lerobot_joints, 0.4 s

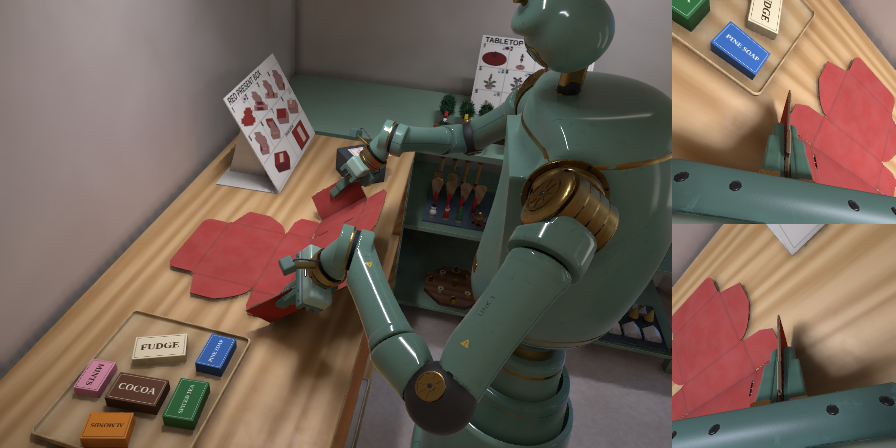R joints 35 44 -42 122 54 -94 -76, 510 -213 889, 61 9 -79, -29 -90 -32, 3. L joints 42 51 -52 124 54 -89 -69, 505 221 896, 62 -8 -78, 29 -90 33, 3. Torso joints 314. Base. Camera 255 945 1597, 17 -81 -56, -97 -25 5
{"right_j1.pos": 34.9, "right_j2.pos": 43.9, "right_j3.pos": -41.9, "right_j4.pos": 122.0, "right_j5.pos": 53.8, "right_j6.pos": -93.9, "right_j7.pos": -75.8, "right_grip.pos": 2, "left_j1.pos": 42.0, "left_j2.pos": 51.0, "left_j3.pos": -51.5, "left_j4.pos": 123.9, "left_j5.pos": 53.8, "left_j6.pos": -89.0, "left_j7.pos": -69.5, "left_grip.pos": 2, "t1.pos": 314.3, "forward.pos": 0.0, "left.pos": 0.0, "turn_left.pos": 0.0}

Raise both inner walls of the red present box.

{"right_j1.pos": 26.3, "right_j2.pos": 45.0, "right_j3.pos": -52.1, "right_j4.pos": 126.9, "right_j5.pos": 14.6, "right_j6.pos": -82.4, "right_j7.pos": -83.0, "right_grip.pos": 0, "left_j1.pos": 33.4, "left_j2.pos": 49.9, "left_j3.pos": -61.1, "left_j4.pos": 128.6, "left_j5.pos": 16.8, "left_j6.pos": -86.2, "left_j7.pos": -72.9, "left_grip.pos": 0, "t1.pos": 314.1, "forward.pos": 0.0, "left.pos": 0.0, "turn_left.pos": 0.0}
